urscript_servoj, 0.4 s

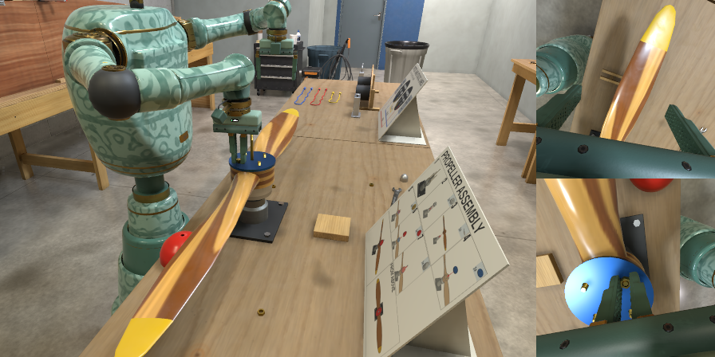R joints 89 51 -89 119 -129 108 120, 402 -210 1054, 0 0 -100, -100 -5 0, 12. L joints 103 59 -84 119 -122 124 115, 390 260 1169, 0 0 -100, 99 13 0, 110. Torso joints 410. Base. Camera 686 -1049 1433, -22 87 -44, 97 24 0
servoj([1.5517, 0.8889, -1.5565, 2.0701, -2.2519, 1.8787, 2.0991]) # right
rq_move(227) # right
servoj([1.8023, 1.0266, -1.4654, 2.0768, -2.1335, 2.1672, 2.0113]) # left
rq_move(0) # left
set_torso([0.410])
set_base([0.000, 0.000, 0.0000])

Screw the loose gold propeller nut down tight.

servoj([1.5814, 0.8907, -1.5943, 2.0686, -2.2254, 1.8456, 1.7921]) # right
rq_move(192) # right
servoj([1.8019, 1.0250, -1.4659, 2.0758, -2.1339, 2.1671, 2.0117]) # left
set_base([0.000, 0.000, -0.0001])
